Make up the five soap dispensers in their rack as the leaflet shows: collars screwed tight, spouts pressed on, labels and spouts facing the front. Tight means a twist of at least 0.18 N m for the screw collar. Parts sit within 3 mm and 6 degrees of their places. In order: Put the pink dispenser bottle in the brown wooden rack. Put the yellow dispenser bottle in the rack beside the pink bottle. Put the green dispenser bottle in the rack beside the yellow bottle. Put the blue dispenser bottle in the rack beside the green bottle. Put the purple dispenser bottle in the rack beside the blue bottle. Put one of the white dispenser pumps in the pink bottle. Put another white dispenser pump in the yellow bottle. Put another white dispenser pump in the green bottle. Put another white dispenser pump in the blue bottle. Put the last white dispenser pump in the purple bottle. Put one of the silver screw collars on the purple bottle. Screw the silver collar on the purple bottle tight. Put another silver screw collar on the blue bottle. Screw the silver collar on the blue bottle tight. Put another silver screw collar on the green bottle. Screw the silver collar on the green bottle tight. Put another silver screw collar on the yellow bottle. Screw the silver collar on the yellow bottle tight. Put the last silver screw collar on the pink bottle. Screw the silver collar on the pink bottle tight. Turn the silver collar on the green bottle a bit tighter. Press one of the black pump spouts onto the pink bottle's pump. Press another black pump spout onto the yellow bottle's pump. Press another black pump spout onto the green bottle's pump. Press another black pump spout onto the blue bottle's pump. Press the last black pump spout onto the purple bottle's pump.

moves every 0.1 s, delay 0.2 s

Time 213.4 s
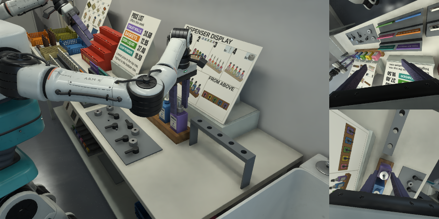C531 R511624462500600501437501422049e487573392 L412589560558578478468548582128e304561554

R499500500500470500500
R500500500500470500500
R500500500500470500500
R500500500500470500500
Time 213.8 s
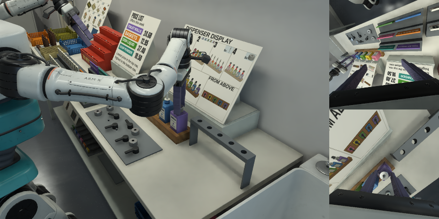C531 R511624462501600501479501402049e487572392 L412589560558578478468548582128e304561554

R500500500501470500500
R500500500501471500500
R500500500500471500500
R500500500500470499500
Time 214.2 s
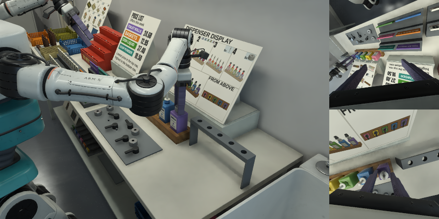C531 R512624462500600502525502403049e487572391 L412589560558578478468548582128e304561554

R499500500500470499500
R500500500500470500500
R500500500500470500500
R500500500500470500500
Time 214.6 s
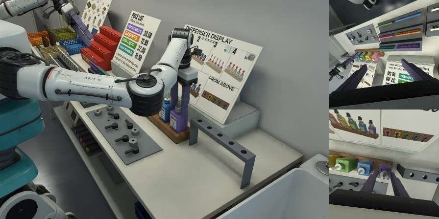C531 R512625462500600502570501429049e487572392 L412589560558578478468548582128e304561554

R500500499500470500500
R499500500500470500500
R500500500500470500500
R500500500500470500500
